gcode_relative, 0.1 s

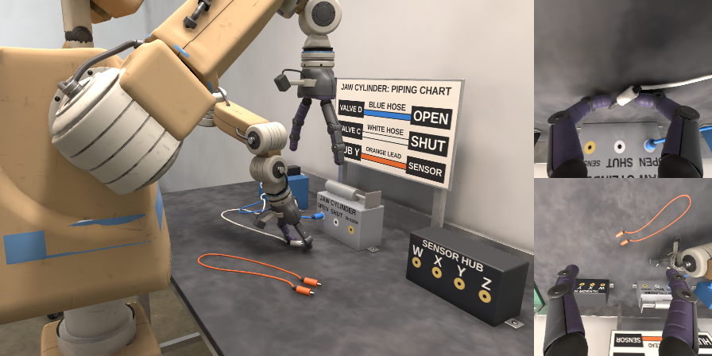R 404 -68 290, 0 0 -100, 0 100 0, 126, tips 0 -74 146, 0 74 147. L 499 115 2, 41 2 -91, -4 100 0, 30, tips 0 23 130, 0 -23 130. Base. Camera -28 -675 426, 46 85 -25, 88 -48 1

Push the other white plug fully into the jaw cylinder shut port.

T2 G91 G1 X-2.6 Y-0.4 Z0.1 A-0.3 B0.4 C-2.8 S29.9
